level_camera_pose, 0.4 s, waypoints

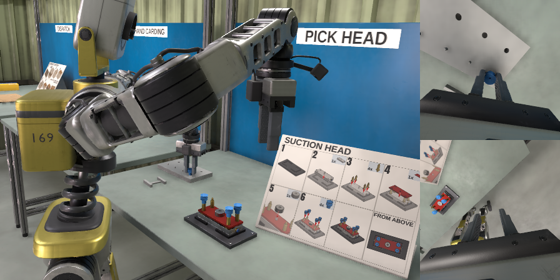R 117 190 686, 0 100 0, 20 0 -98, 40. L -61 525 1406, 0 100 0, 89 0 -46, 22. Base. Camera 563, 1 27 96, 100 -3 0
R529548421500600500520500402040 L485631602500600500589500454022 B500500500

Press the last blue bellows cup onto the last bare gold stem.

L485622601500600500589500454000
